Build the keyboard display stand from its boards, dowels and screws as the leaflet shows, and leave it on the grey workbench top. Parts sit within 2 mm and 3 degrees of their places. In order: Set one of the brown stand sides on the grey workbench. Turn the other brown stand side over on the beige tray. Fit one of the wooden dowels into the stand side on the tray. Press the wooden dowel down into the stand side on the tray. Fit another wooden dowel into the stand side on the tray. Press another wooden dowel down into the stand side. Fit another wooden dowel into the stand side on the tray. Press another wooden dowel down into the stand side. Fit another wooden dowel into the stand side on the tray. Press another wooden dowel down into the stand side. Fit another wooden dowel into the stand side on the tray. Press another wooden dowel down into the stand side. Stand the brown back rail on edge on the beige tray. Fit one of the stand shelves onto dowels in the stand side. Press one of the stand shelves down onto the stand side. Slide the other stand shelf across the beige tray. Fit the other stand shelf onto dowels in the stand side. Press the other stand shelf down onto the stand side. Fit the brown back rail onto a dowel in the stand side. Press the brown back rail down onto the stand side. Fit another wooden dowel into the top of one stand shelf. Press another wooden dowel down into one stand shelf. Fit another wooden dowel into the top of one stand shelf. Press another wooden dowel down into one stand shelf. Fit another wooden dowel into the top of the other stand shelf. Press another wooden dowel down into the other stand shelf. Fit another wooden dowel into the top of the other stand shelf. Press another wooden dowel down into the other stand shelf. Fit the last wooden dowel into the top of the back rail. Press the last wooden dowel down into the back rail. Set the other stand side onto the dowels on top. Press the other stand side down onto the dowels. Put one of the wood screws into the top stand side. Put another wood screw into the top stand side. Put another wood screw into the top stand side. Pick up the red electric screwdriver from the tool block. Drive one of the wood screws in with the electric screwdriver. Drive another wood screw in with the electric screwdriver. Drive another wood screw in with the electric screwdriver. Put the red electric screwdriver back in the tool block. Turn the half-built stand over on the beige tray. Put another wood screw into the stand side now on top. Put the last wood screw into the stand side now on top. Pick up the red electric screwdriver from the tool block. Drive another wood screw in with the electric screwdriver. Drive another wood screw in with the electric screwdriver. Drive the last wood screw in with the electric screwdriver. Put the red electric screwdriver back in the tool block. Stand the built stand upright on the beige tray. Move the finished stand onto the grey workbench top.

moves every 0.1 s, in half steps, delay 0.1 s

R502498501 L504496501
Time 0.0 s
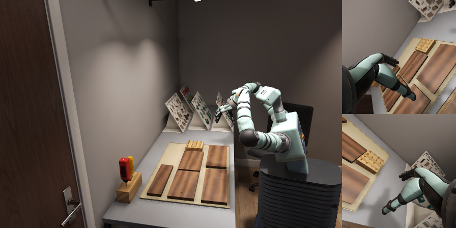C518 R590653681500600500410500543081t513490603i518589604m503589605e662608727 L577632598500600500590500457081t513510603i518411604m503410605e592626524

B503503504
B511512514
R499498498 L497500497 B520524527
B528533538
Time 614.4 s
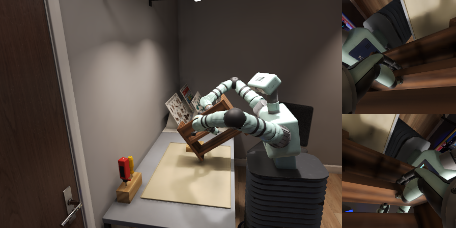C518 R563643625470523408587547483009t502530602i518548605m503554606e616593703 L558643600507523597413454517009t504470602i519451605m504445606e569593502

Lm501527483
Rt519547461i498465476m502477486
Li499537474m501522486
Rt506547462m502484490 Lt504454463m501518489
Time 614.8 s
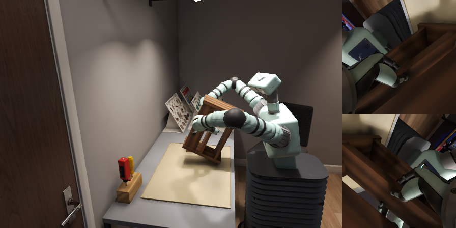C518 R563643624470523408587547483008t524527604i517550605m503547603e615593703 L558643600507523597413453518008t525472603i517450605m503453603e569593503

R506494502500502500500t499545465i500465475 Lt498455465
Rt492541469i500464474m501489493 Lt492460470m501513492
Rt488538472m501492495 Lt488463473i501537474
Lt486463473
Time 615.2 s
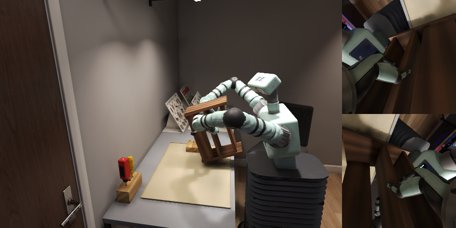C518 R563643624471522407587547485000t536535600i515550605m504541600e615593702 L558643600509522597414453519000t536465600i515450605m504458600e568593503

Rt486538472
R503492503 Lt485462472
Rt486539470
Rt485539470i500464474 Lt484461471i500537473
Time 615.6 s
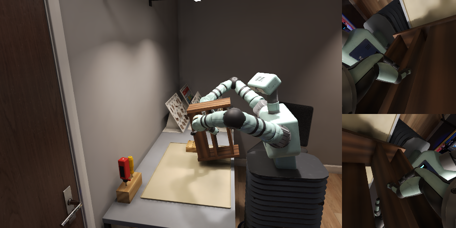C518 R563643624471522407587547485000t534534600i516550605m503543600e615593702 L558643600509522597414453519000t534466600i516450605m503457601e569593503

hold
Rt484539469i499463473 Lt483461470
hold
Lt484460468i499537472
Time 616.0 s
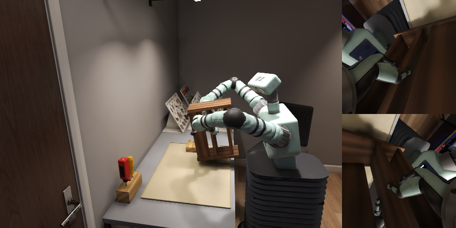C518 R563643624471522407587547484001t533533601i516550605m503543601e615593703 L558643600509522597414453519001t533466601i516450605m503457601e569593503

Rt485541468
hold
hold
Rt485542467m501490495
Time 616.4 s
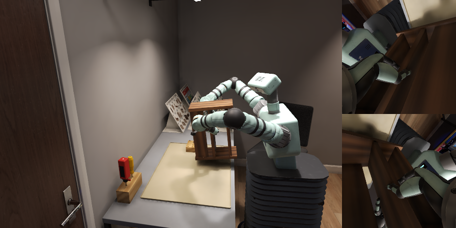C518 R563643624471522407587547484002t533532601i517550605m503543601e615593703 L558643600508522597414453518002t533467601i517450605m503456601e569593503

R504494501 Lt485459466
R501496502 L501494498
R497496503 L496496499
R491498504t486542465 L490498499
R484500504 L484500499
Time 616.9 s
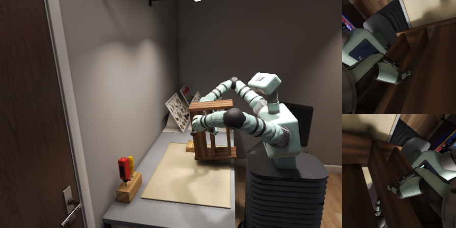C518 R562644625471522407587547484003t532532601i517550605m504544602e615593702 L557643600508522597414453518002t532468601i517450605m503456601e568593503

R477504506 L477502502
R473504507 L472504502t486458465i498537472m501512493
R469506508 L470506504
R466506509 L465506505
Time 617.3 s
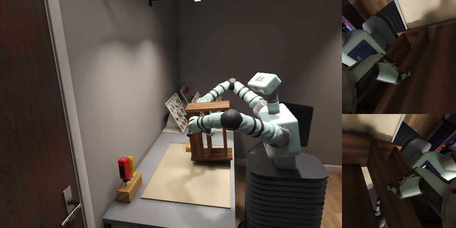C518 R555646626471523407587547484003t532532602i517550605m504544602e609596700 L551646602509522597413453518003t532468602i517450605m504455602e565597507

R466508509 L463506504m500511495
R466508509 L463506504
R466506509i497464474e469514478 L465506505e483512529
R467506507e469514478 L465506505i497536473m498510494
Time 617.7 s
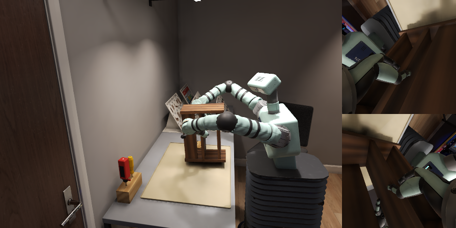C518 R547649628470523407587547484004t531531602i517550605m504545602e604598698 L543649603509522597413453519004t532469602i517450605m506454603e562600511

R471506508e470518481 L468506503
R473504507e472518482 L472504504
R477502506 L476502503m500513492
R482500505 L483498501
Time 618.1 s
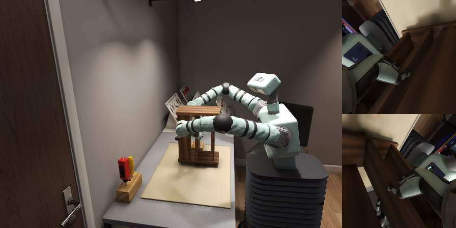C518 R538652630470523407587547484005t530530602i518550605m504546603e598602693 L534652605508523597413454518005t529469602i517449605m503453603e559604518

R489498503 L490498499
R496496501i496464475 L494494500i496537474m499514492
R500496500
Li496537475m498514493
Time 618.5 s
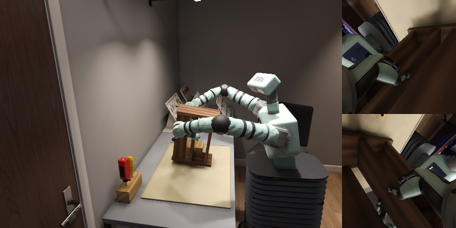C518 R535653630470523407587547484007t527529603i518551605m504547604e596603692 L530653606508523597413453518008t526470603i518448605m506451604e558605519

Li495536476m496513494
hold
Li496537475m498515492
L505492497t493456464i496538474m501517490
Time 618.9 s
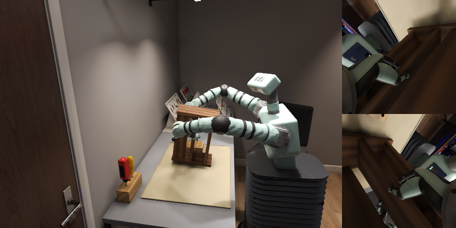C518 R535653630470523407587547483008t526529603i518551605m504548604e596604692 L530653606508523597413454518008t525470603i518447606m503452604e558605519

hold
L507492498m503518489
Lm502517490
Lm501516491
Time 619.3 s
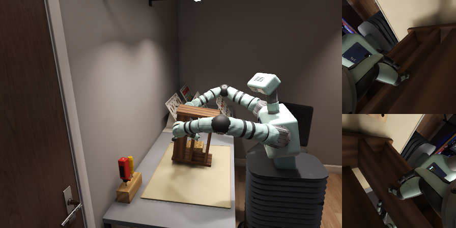C518 R535653630470523407587547483008t526529603i518551605m504548604e596604692 L530653606507523597413454518008t525470603i518448606m503452604e558605519

R505492497
Lm500515491
R502494499501502498500 L503494497500498500500
R498498499499502496500 L498498499499498498500
R494504500500502494500 L494502500498498493500
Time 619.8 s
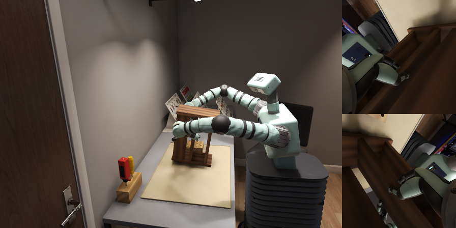C518 R535654630470523407587546483008t526529603i518551605m504548604e595604692 L530653606507523597413454518008t524470603i518448606m504451604e558605519

R489508501498502491500 L491506502498498491500
R487510501498502491500 L489508501498498491500
R490510499498502491500 L490508499498500491500
R492508498498502491500 L493508496498500493500
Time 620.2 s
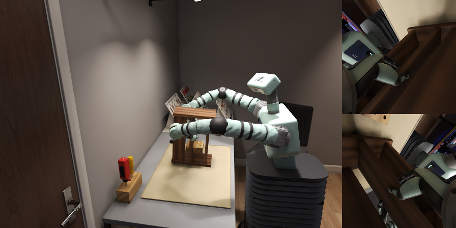C518 R531656632472524407590540483008t526529603i518551605m504547603e592608689 L527656607509524597410461518008t524471603i518448606m504452604e556609523

R495508496500502494500 L495506496500498494500
R497504497500502494500 L497504495500498494500
R499502498 L499502496
R501502496501502498500 L502500494499500498500
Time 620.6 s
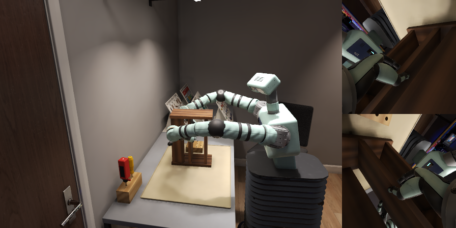C518 R529659632473524407592535482008t526528603i518551605m504547603e589612687 L524658607510524597408466518008t524471603i518448606m504452604e555613527

hold
hold
hold
R505498497 L506498495
R504498499 L505498497
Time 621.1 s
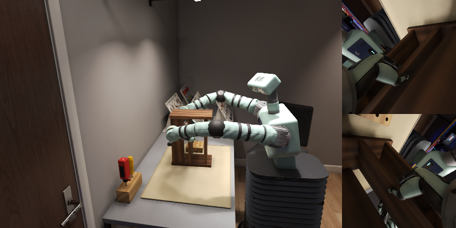C518 R529659632473524407592534482008t525528603i518551605m504547603e588613686 L524658608511524596408467519008t523471603i518448606m504452604e554614528

R506498502 L506498500
R506502500t494542470i497472484m500490495 L506502500t495459471i498530483m500512494
R504500499t496515495i499489496m500496498 Lt496485495i499511496m500504498
Rt500499500i500501500m500501500 L505500497t500501500i500499500m500499500
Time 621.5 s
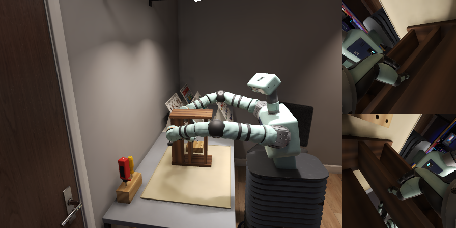C518 R529659633473524407592535482008t525528603i518551605m503547603e588613686 L524658608511524596408467519008t523471603i518448606m504452604e554614529

Rt500499500i500501500m500502500 Lt500501500i501499500m501498500
Rt499499500i501502500m500503501 Lt500501499i501498500m501498500
Rt499499499i500502499m501503500 Lt500501499i500498500m500497500
Rt497495500i500505500m501506501 Lt498505500i500495500m500494501
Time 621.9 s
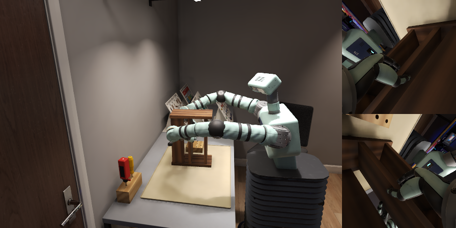C518 R529660633472524407592534481014t526525604i518553606m503549604e588613686 L524658608510524596408467518014t524475604i518446606m504450604e554615529

Rt492490501i500510500m500510501 L504498499t493510501i500491500m500490501
Rt490492501i500508500 Lt491508501i500494500m500492501
Rt491496501i500503500 Lt492504500i500498499
Rt494500500m500503500 Lt495500500
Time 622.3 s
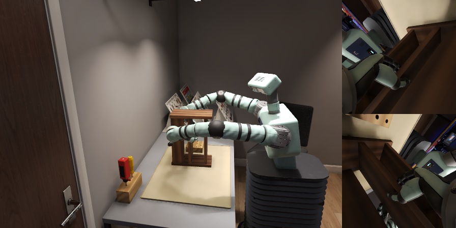C518 R529660633472524407592535481031t518517604i518562605m504559605e588613686 L524659608510524596408467518031t517483604i518438606m504441605e554615529

Li500501500
Lm499499500
Rm500500501
hold
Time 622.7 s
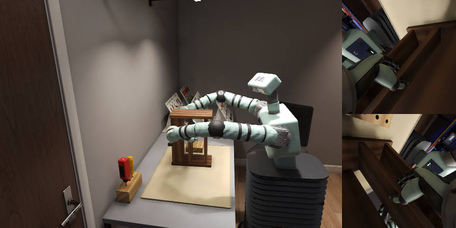C518 R529660633472524407592535481031t513518604i518561605m504561605e588613686 L524659608510524596408467518030t513482604i518439605m504440605e554615529

hold
Rt499500500
R505496497
hold
hold
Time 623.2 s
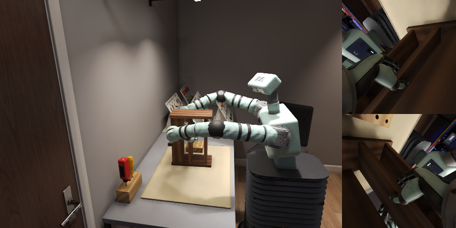C518 R529660633472524407592535481031t513518604i518561605m504560606e588613687 L524659608510524596408467518030t513482604i518440606m503439605e554615529

hold
R508496517 L501496482
R511496534 L498496462
R515494542 L499494452e505494476
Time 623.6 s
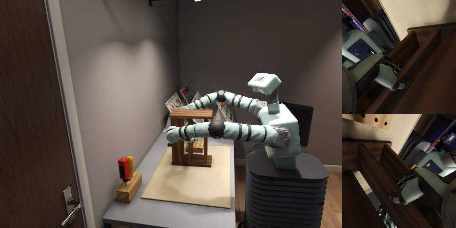C518 R530660637472524407592535481031t513518604i518561605m504560606e590613688 L524659604510524596408466518030t513482604i518440606m503439605e554614526

R520490547 L503490447
R530486554e519492522 L508486436
R535484558e522490525 L514484431500500500500
R525488536 L511486455
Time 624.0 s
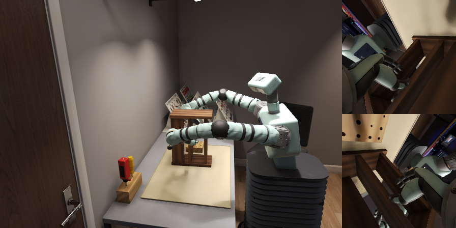C518 R534658648472524407592535481031t513518604i518561605m504560606e593612693 L524657593510524597407466518030t513482604i518440606m503439605e556611519

hold
R502498501
hold
hold
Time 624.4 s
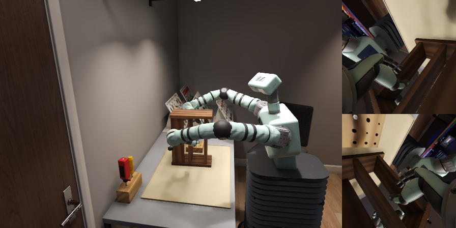C518 R536657651472524407592534481031t513518604i518561605m504560606e596611695 L525656589510524597408466518030t513482604i518440606m503439605e557610514

hold
Ri500501500 L505496497
Rt500494501i500508501m500505500
Rt500484501i501518501m501514501
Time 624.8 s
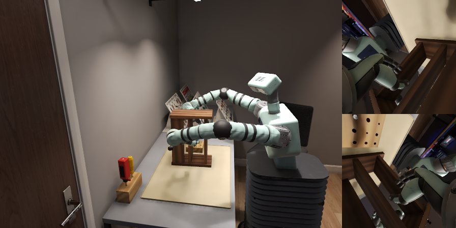C518 R536657651472524407592535481031t513517604i518562605m504561606e596610695 L525656589510524597408466518030t513482604i518440606m503439605e558610514

Rt500476500i502522500m501523501
Rt500478498i502520498m502524499
hold
hold
